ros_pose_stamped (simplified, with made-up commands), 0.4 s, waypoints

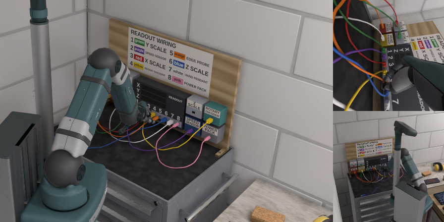R 209 651 79, 51 49 -71, -36 87 34, 0, tips 15 34 125, 20 46 119, 5 40 64. Base. Camera 471 -1155 1118, -10 87 -48, 99 15 6
pose: {position: {x: 0.2094, y: 0.6510, z: 0.0785}, orientation: {x: -0.121, y: 0.916, z: 0.224, w: 0.310}}
gripper: {position: 0.0000}
thumb: {thumb_x: 0.0146, thumb_y: 0.0336, thumb_z: 0.1250}
index: {index_x: 0.0202, index_y: 0.0464, index_z: 0.1192}
middle: {middle_x: 0.0051, middle_y: 0.0399, middle_z: 0.0638}
base: {forward: 0.0000, left: 0.0000, turn_left: 0.000}

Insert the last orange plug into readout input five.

pose: {position: {x: 0.2106, y: 0.6548, z: 0.0757}, orientation: {x: -0.121, y: 0.916, z: 0.225, w: 0.311}}
thumb: {thumb_x: 0.0174, thumb_y: 0.0449, thumb_z: 0.1220}
index: {index_x: 0.0198, index_y: 0.0419, index_z: 0.1172}
middle: {middle_x: 0.0050, middle_y: 0.0395, middle_z: 0.0644}
